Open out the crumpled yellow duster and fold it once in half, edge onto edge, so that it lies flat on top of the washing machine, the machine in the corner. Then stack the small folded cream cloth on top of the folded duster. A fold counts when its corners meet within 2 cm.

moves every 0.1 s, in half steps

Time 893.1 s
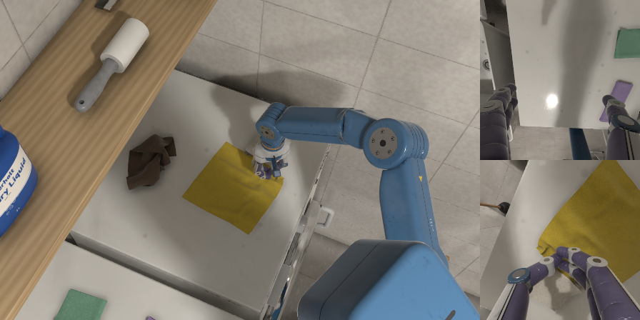C559 R533819432500600500402500479000t500495644i512503646m488503646e592717389 L419775268500600500539500592126t500575645i512426647m488426647e496696235

R544510500t500485501i500516501m500513500
R546516498t500489501i500511501m500511501
R542520496t500495501m500506501
R532520497t500499500i500501500
R522514497t500501500
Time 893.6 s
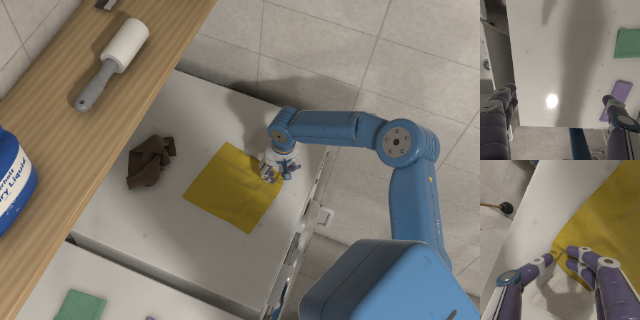C559 R539825433500600499402500479018t500481645i512517647m488516647e598722391 L419774268500600500539500592126t500575645i512426647m488426647e496696235

R516508495
R514500493
hold
Rt500501500i500499500
hold
R514494495
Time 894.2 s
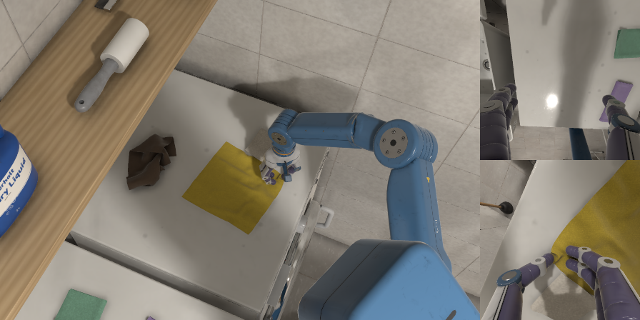C559 R540827433500600500402500479016t500483645i512516647m488516647e597722391 L419774268500600500539500592126t500575645i512426647m488426647e496696235

R514496495
R514498495
R514498493
R514498493
hold
